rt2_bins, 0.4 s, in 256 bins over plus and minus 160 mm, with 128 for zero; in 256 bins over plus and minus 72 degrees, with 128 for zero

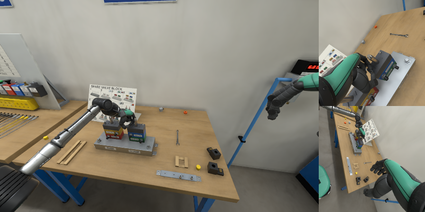R 269 -331 445, -1 0 -100, 87 50 -1, 62, tips 15 8 124, 21 85 125, 4 85 125, -13 85 122, -28 88 109. L 621 104 163, 0 0 -100, -77 64 0, 4, tips 21 -33 106, 18 -60 109, 7 -45 63, -10 -43 56, -22 -42 51. Base. Camera 115 -10 600, 85 -10 -52, -11 -99 1

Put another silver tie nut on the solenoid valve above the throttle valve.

0 128 128 128 128 128 128 90 128 128 128 128 128 128 128 128 128 128 128 128 128 128 128 128 128 128 128 128 128 220 126 132 128 127 123 127 127 129 135 128 130 133 128 130 131 128 128 128
